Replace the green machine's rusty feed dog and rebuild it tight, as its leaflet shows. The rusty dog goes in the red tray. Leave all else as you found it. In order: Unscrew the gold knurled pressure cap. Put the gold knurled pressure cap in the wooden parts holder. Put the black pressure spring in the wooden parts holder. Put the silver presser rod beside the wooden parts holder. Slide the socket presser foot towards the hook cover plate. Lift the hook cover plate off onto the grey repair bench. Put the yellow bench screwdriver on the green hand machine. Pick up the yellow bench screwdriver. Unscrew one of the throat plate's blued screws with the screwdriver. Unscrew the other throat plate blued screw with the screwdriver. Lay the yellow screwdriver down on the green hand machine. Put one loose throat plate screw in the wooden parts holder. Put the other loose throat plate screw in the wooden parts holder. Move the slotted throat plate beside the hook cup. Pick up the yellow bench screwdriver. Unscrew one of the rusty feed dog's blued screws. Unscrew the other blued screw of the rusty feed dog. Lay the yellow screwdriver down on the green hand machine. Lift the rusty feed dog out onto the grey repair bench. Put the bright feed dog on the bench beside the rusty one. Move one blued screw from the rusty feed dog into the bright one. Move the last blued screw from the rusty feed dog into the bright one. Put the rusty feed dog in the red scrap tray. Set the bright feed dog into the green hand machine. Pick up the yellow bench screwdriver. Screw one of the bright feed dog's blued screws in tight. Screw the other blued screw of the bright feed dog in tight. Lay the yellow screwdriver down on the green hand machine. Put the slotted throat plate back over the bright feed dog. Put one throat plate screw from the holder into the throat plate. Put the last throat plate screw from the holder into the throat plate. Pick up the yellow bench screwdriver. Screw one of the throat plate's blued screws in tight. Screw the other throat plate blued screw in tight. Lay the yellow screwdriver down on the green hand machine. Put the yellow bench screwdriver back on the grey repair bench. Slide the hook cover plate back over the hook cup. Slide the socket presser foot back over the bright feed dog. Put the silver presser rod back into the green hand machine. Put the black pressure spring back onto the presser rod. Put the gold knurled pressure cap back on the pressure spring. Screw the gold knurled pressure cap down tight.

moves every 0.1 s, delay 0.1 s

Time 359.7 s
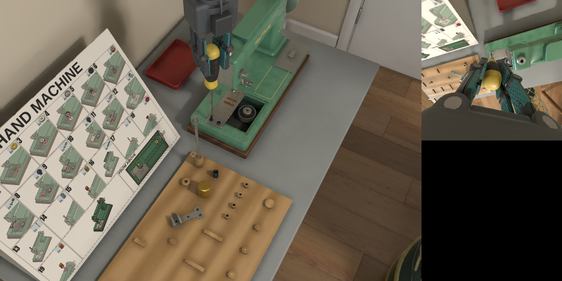C555 R499645406500600500585500552028e609580452

R500502500500449501500
R500502500500450500500
R500502499499449500500
R500502500499449500500
R500502500499450500500
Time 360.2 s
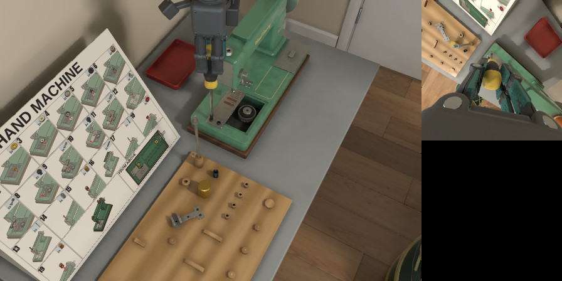C555 R499645406500600500495500600028e607588456

R500502500499449500500
R500502499500450500500
R500502499500450500500
R500502500499449500500
R500502500499450500500
